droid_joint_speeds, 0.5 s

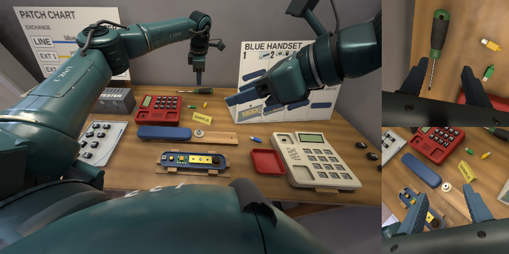R joints 75 28 -45 125 82 -86 21, 378 13 228, 26 67 -70, 93 -37 0, 52. L joints 100 22 -97 54 -88 84 -42, 648 191 107, 20 2 -98, -94 -28 -20, 50. Torso joints 289. Base. Head 21 48. Camera 103 28 396, 63 24 -74, 35 -94 0

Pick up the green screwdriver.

[0.15, -0.17, -0.09, -0.15, -0.09, -0.07, 0.14, 0.53, -0.09, -0.10, -0.01, -0.22, -0.01, -0.08, -0.12, 0.54, 0.000, 0.000, 0.000, 0.000, 0.00, 0.00]
